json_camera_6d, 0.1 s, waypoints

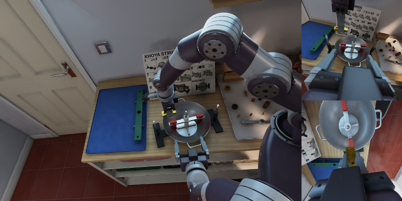R 87 53 834, 18 57 80, 18 78 -60, 25. L 158 174 727, 2 -51 86, 98 -14 -11, 94. Base. Camera 937, -18 -57 -80
{"right": {"position": [0.087, 0.053, 0.834], "rotation": [0.966, -0.255, -0.039, 0.182, 0.779, -0.600], "gripper": 0.025}, "left": {"position": [0.158, 0.174, 0.727], "rotation": [-0.178, -0.849, -0.497, 0.984, -0.142, -0.110], "gripper": 0.094}, "base": [0.000, 0.000, 0.000]}

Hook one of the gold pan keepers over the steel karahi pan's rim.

{"right": {"position": [0.061, 0.065, 0.839], "rotation": [0.979, -0.185, -0.080, 0.103, 0.799, -0.592], "gripper": 0.000}, "left": {"position": [0.158, 0.174, 0.727], "rotation": [-0.177, -0.849, -0.497, 0.984, -0.141, -0.110], "gripper": 0.094}, "base": [0.000, 0.000, 0.000]}
